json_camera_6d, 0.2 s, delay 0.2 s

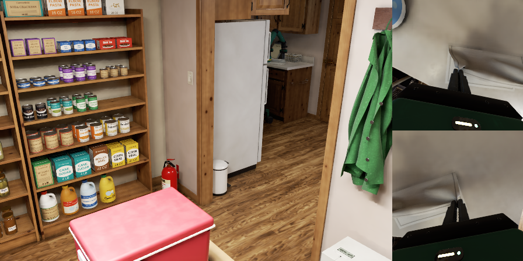R 1393 -1149 5582, 10 90 42, 80 18 -57, 8. L 1202 -1196 5716, 9 90 42, 80 18 -57, 3. Base. Camera 944, -1 -94 -34
{"right": {"position": [1.393, -1.149, 5.582], "rotation": [0.591, -0.397, 0.702, 0.800, 0.180, -0.572], "gripper": 0.008}, "left": {"position": [1.202, -1.196, 5.716], "rotation": [0.591, -0.389, 0.707, 0.802, 0.185, -0.569], "gripper": 0.003}, "base": [0.000, 0.000, 0.000]}

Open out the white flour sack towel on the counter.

{"right": {"position": [1.433, -1.216, 5.576], "rotation": [0.668, -0.556, 0.496, 0.692, 0.218, -0.688], "gripper": 0.006}, "left": {"position": [1.268, -1.274, 5.737], "rotation": [0.671, -0.554, 0.494, 0.691, 0.225, -0.687], "gripper": 0.003}, "base": [0.000, 0.000, 0.000]}
